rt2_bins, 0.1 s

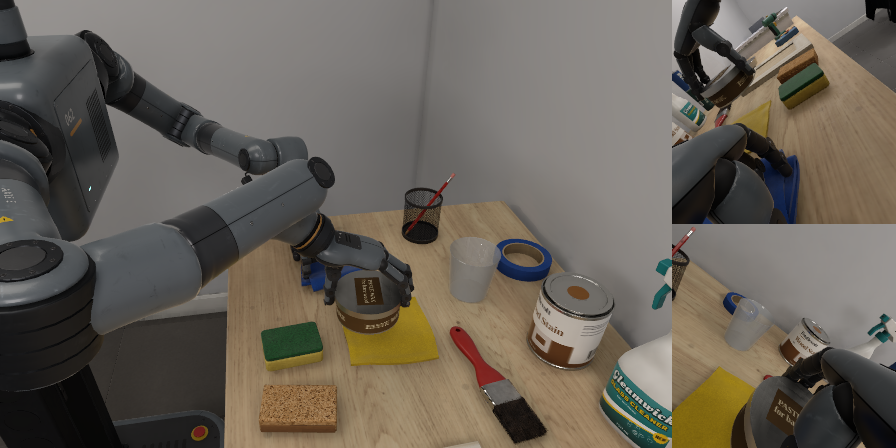R 537 -208 115, 15 -2 -99, 98 -9 15, 96, tips 17 -13 122, 29 105 124, 6 107 124, -18 102 121. L 458 4 19, 0 -10 -100, -28 95 -9, 33, tips 18 -12 124, 27 -80 125, 6 -44 75, -13 -40 67. Camera 392 -789 642, 14 82 -55, 99 -16 0

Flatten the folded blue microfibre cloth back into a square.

0 128 128 128 128 128 128 22 128 128 128 128 128 128 128 128 128 128 128 128 128 127 128 128 128 130 147 128 133 128 129 123 128 128 128 128 128 128 128
